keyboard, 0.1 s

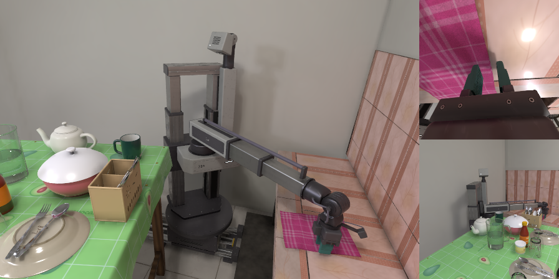R 422 699 649, -1 100 -1, -15 -1 -99, 30. Base. Camera 729, 1 41 91, 100 -3 0

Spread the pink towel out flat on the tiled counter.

> w2
